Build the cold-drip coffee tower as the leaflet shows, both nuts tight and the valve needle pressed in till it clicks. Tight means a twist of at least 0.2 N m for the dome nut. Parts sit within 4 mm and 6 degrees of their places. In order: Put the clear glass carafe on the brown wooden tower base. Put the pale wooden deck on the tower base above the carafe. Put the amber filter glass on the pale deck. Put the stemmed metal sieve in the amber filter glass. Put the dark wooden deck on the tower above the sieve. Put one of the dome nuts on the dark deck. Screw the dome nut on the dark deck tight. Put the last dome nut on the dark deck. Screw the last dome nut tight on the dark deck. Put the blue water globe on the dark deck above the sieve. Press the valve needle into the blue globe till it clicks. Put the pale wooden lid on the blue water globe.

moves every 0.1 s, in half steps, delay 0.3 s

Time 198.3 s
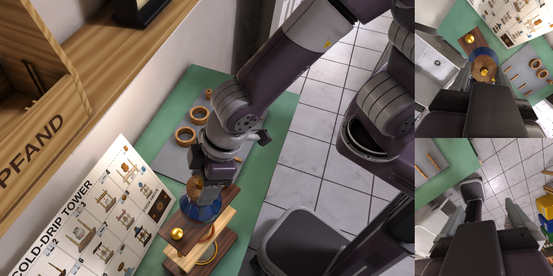C552 R611657486500600500568500574094e633540457 L497643333477597495482500598056e558539350

L503504500
hold
hold
L500498500500500500500
hold
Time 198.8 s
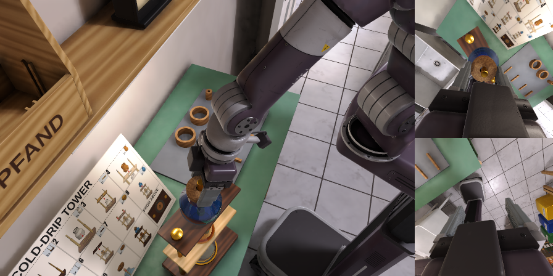C552 R611657486500600500568500574094e633540457 L497644333477597495482500598056e558539350

hold
hold
L503500500500500500518
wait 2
L502498499
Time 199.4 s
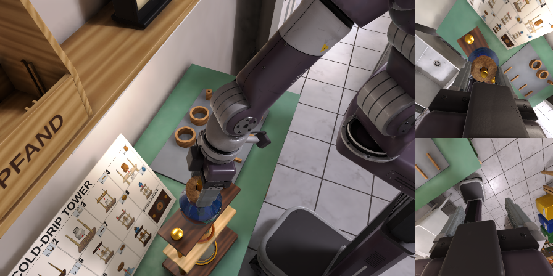C552 R611657486500600500568500574094e633540457 L497644333477597495482501598056e558539350

hold
L506484501
L510466503
L513450507500502500500
L513442513500504500500
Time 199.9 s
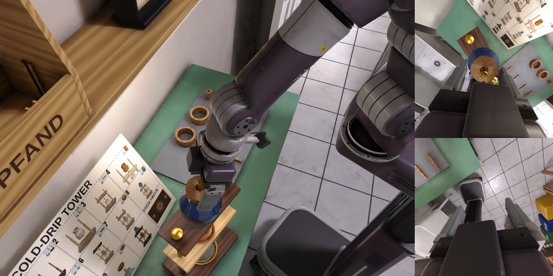C552 R611657486500600500568500574094e633540457 L497644332477597495482501598074e557539350

L512454531500510500500
L514474556502518499500
L515488577502524499500
L515496596500530500500
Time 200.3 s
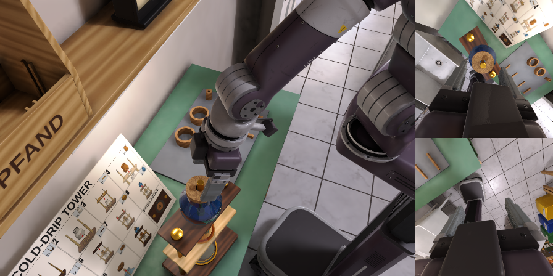C552 R611657486500600500568500574094e633540457 L499636334477597495483501598074e564536352

L514498601500532500500
L515498596502530499500
L513500584503528498500
L510498571503524500500
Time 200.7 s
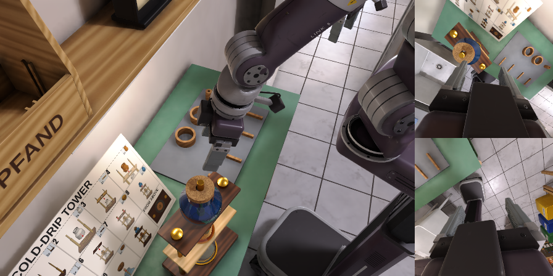C552 R611657486500600500568500574094e633540457 L501631347476597498497501600074e570533358

L510498554503518500500
L509498537503512500500
L505498522
L503498508502502499500
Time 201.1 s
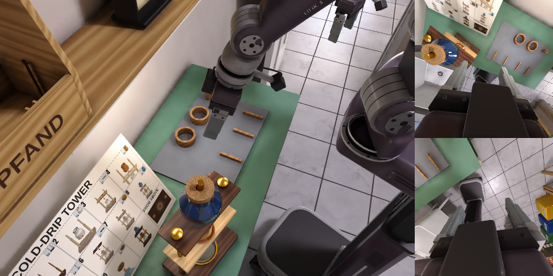C552 R611657486500600500568500574094e633540457 L504631369477597503521501598074e572533362

L503498500502502499500
hold
hold
hold
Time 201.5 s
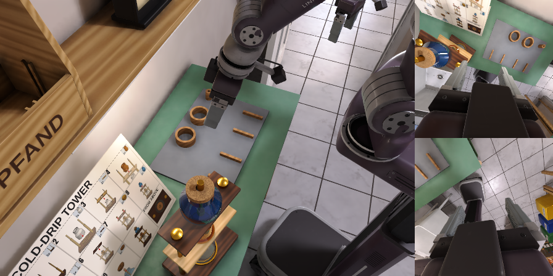C552 R611657486500600500568500574094e633540457 L505631374477597505526501597074e572533363

hold
hold
hold
hold
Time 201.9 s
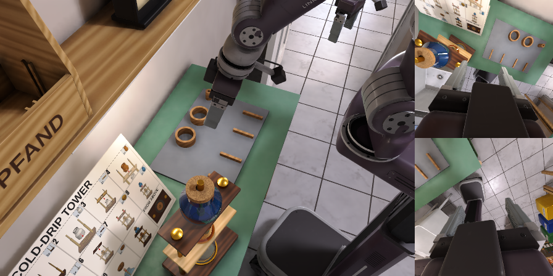C552 R611657486500600500568500574094e633540457 L505631374477597506527500596074e572533362

hold
hold
hold
hold
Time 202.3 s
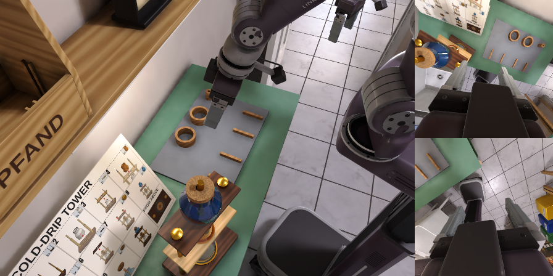C552 R611657486500600500568500574094e633540457 L505631374477597506527500596074e572533362

hold
hold
hold
hold
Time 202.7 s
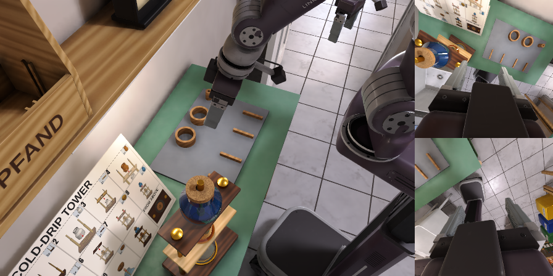C552 R611657486500600500568500574094e633540457 L505631374477597506527500596074e572533362

done
